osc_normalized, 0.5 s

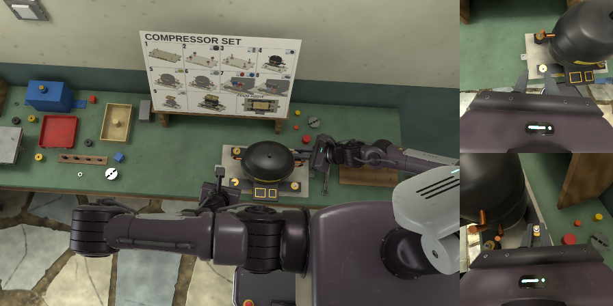R 430 71 58, 21 72 -67, 96 -27 1, 12. L 292 306 130, 56 -10 -82, -17 -98 0, 32. Base. Camera -15 275 1339, 32 2 -95, 5 -100 0

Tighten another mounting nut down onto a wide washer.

[0.002, 0.000, 0.000, -0.008, 0.007, -0.083, 0.51, 0.000, 0.000, 0.000, 0.000, 0.000, 0.000, 0.41, 0.000, 0.000, 0.000]
